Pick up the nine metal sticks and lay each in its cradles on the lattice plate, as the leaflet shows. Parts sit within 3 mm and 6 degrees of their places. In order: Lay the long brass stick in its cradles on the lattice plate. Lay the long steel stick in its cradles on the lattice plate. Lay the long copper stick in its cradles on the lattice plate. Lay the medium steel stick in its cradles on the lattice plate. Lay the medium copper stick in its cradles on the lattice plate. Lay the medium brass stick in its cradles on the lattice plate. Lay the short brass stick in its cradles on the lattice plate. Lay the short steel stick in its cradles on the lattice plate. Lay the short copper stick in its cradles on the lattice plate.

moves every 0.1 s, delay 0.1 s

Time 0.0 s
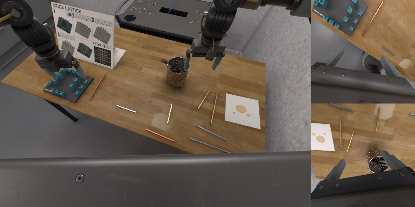C562 R547614354500600500400500497110e599534325 L407620346500600500600500503110e369540301 E499561

hold
B500500502
B500500508
B500500517
B500500526
L498500499 B500500533
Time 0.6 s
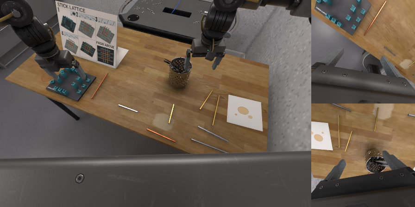C562 R547614354500600500400500497110e599534324 L407620345500600500600500503110e369540302 E499561

R498499500 B500500541
L499500499 B500500549
R499500500 B500500556
L499500499 B500500561
R499500500 B500500568
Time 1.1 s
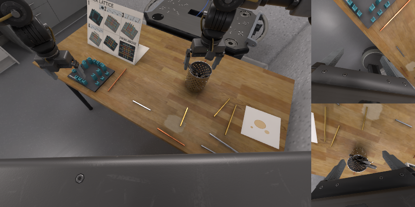C562 R547614354500600500400500497110e600534323 L406620345500600500600500503110e370540304 E499561

L499500499 B500500573
B500500577
B500500581
B500500583
B500500585
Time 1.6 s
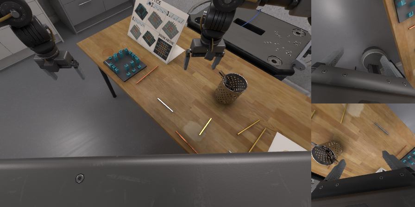C562 R547614354500600500400500497110e601534322 L406620345500600500600500503110e371540305 E499561

B500500587
B500500587
R499499499 B500500586
B500500585
B500500583
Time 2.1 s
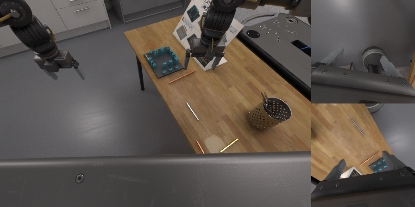C562 R546614354500600500400500497110e601534322 L406620345500600500600500503110e371540305 E499561

B500500580
R501500500 B500500576
B500500572
B500500565
R501500499 B500500559
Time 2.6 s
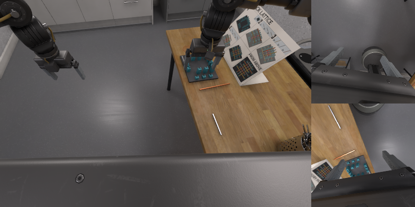C562 R547614354500600500400500497110e601534323 L406620345500600500600500503110e370540304 E499561

B500500554
B500500546
B500500539
R501500500 L501499501 B500500531
B500500523
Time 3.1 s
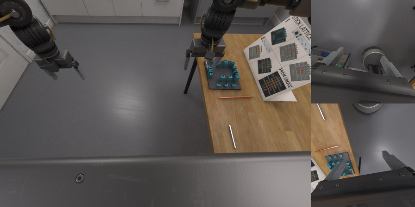C562 R547614354500600500400500497110e600534324 L406620345500600500600500503110e369540302 E499561

R502500500 B500500514
R502500499 L502500500
B504500501
B511500500
B520500500
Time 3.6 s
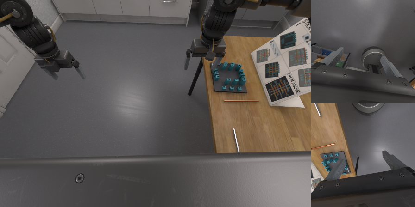C562 R547614354500600501400500497110e598534325 L407620346500600500600500503110e368540301 E499561

B528500499
B536500499
B543500500
B550500500
B556500500
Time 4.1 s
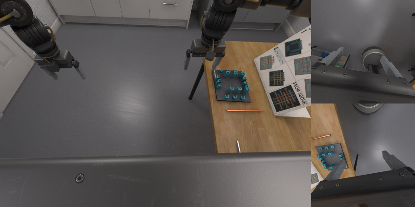C562 R547614354500600500400500497110e599534326 L407620346500600500600500503110e369540301 E499561

B562500500
B565500500
B569500500
B571500500
B572500500
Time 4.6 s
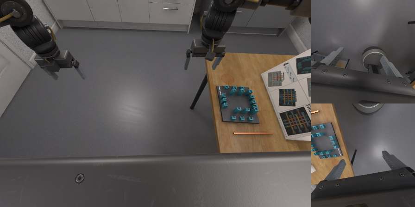C562 R547614354500600500400500497110e599534321 L407620345500600500600500503110e369540297 E499561

B572500500
B572500501
B571500501
B568500500
B565500500
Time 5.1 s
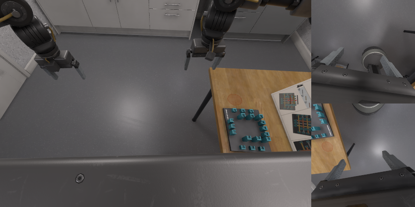C562 R547614354500600500400500497110e599534321 L407620345500600500600500503110e369540297 E499561

B560500500
B554500500
B549500500
B542500500
B534500500
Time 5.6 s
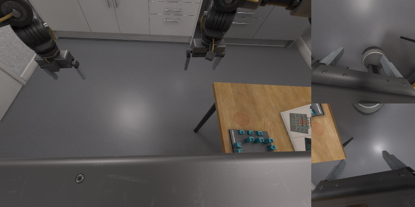C562 R547614354500600500400500497110e599534323 L407620345500600500600500503110e369540299 E499561

B527500500
B519500500
B510500500
B503500498
B499500493
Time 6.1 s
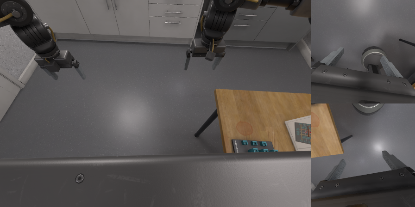C562 R547614354500600500400500497110e598534324 L407620345500600500600500503110e369540300 E499561

B499500485
B499500477
R502501501 L502500502 B499500468
B499500461
B500500453
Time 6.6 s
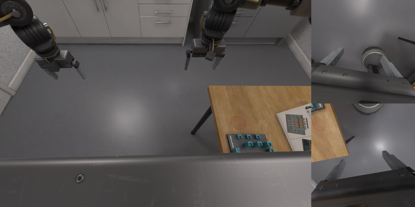C562 R547614354500600500400500497110e597534326 L407620346500600500600500503110e368540299 E499561

R501499499 L501499499 B499500447
B499500441
R501500500 L501500500 B498500435
B499500430
R502500499 B498500425
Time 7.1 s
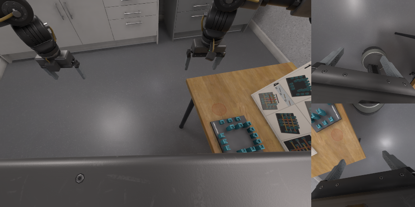C562 R547614354500600500400500497110e596534328 L407620346500600500600500503110e367540298 E499561

L501499500 B499500420
B498500417
B498500415
B498500413
B499500413
